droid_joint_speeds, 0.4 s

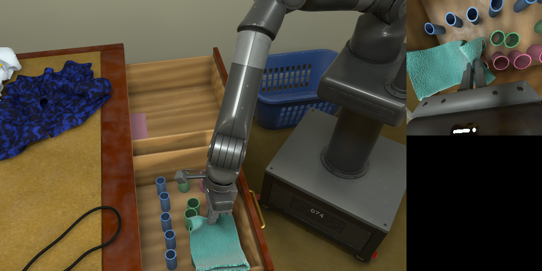R joints -57 72 42 71 -58 46 -114, 185 738 130, 4 19 -98, 73 -68 -10, 7. Camera -87 1171 977, 39 -57 -73, -83 -56 0

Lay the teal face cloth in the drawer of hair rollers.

[0.13, -0.05, -0.03, 0.18, -0.11, 0.01, 0.04, 0.95]
